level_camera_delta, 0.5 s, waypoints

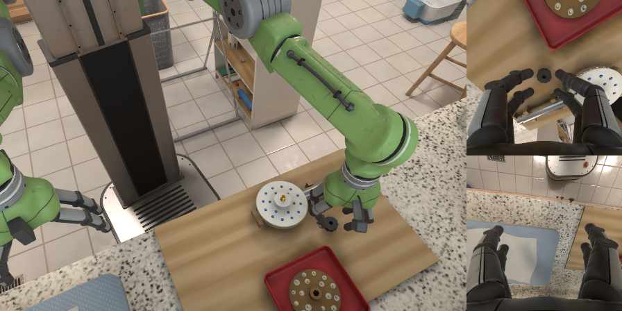R -271 488 201, 0 100 0, 83 0 56, 126, tips 18 -74 147, 18 74 147, -18 74 147, -18 -74 147. L 210 612 308, 0 100 0, -99 0 11, 34, tips 18 25 146, 18 -25 147, -18 -25 147, -18 25 146. Camera 1531, 1 80 60, 100 -1 0

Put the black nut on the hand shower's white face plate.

R500501500i500500500m500500500r500500500 L500528502499500500491t500495499i500508498m500508498r500493498
